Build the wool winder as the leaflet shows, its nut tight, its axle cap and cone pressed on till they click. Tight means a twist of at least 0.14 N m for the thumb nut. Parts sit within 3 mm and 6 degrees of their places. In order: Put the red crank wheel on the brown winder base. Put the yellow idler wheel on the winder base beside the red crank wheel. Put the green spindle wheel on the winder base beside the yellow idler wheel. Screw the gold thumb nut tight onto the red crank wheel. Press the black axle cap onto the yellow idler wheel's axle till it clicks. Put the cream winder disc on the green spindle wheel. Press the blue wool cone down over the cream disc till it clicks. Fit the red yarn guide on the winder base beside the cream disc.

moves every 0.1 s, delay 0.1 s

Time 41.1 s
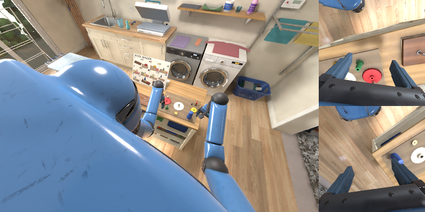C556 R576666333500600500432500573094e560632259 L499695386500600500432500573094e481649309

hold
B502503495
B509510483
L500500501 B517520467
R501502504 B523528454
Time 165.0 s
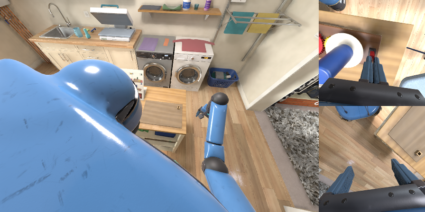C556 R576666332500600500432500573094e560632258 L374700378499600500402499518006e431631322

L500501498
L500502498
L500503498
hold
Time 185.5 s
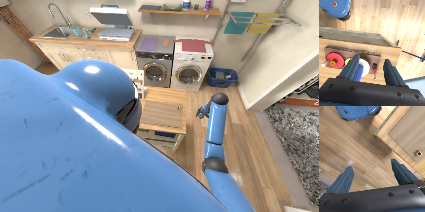C556 R576666333500600500432500573094e560632259 L377680351500600500402500519060e439643306

hold
hold
hold
hold
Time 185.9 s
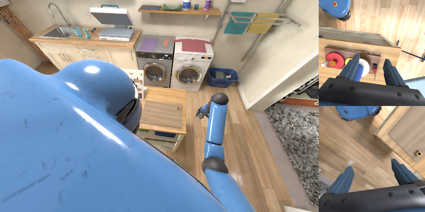C556 R576666333500600500432500573094e560632258 L377680351500600500402500519060e439643306

hold
hold
hold
hold
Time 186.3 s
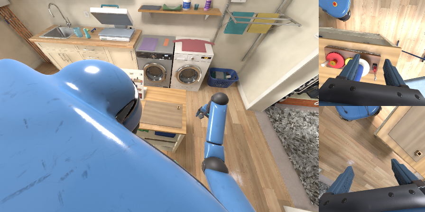C556 R576666333500600500432500573094e560632259 L377680351500600500402500519060e439643306

done
